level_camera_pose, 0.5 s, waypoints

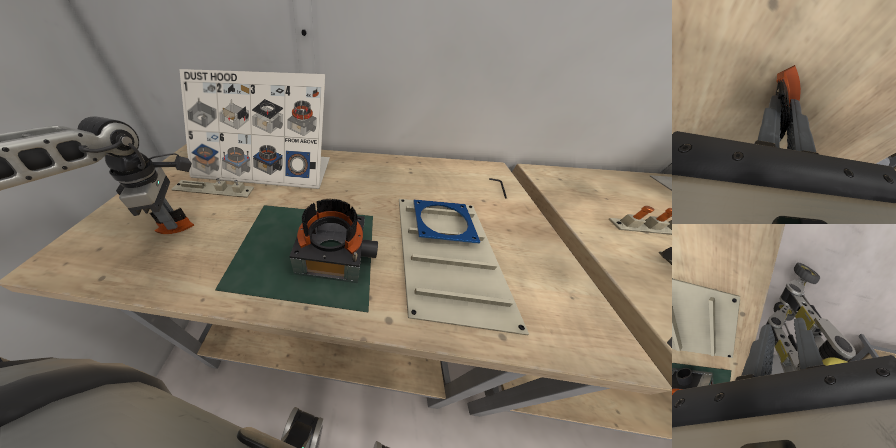R 371 249 62, -18 98 -8, 38 -1 -92, 24. L -399 379 388, 0 100 0, 30 0 -95, 9. Base. Head 17 45. Camera 401, 0 71 71, 100 0 0
R593562266482598492538499408024 L400595347500600500530500405009 B500500500 E500500

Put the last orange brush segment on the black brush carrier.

L408585344500600500527500404000
